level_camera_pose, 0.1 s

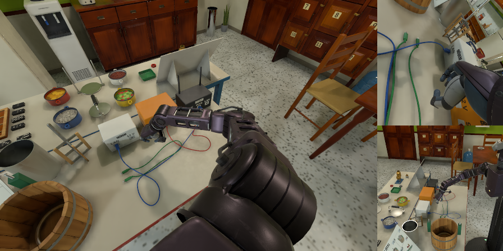R -166 623 410, 12 99 8, -99 11 6, 12, tips 15 22 91, 14 57 92, 5 36 62, -8 34 55, -18 33 50. Base. Head -52 51. Camera 688, 0 78 63, 100 0 0
R459656353512599508401511506012t500500500i500500500m500500500r500500500l500500500 B500500500 E500500

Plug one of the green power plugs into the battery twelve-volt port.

R456656347509600498402509519012t501500500r500500499l501500499
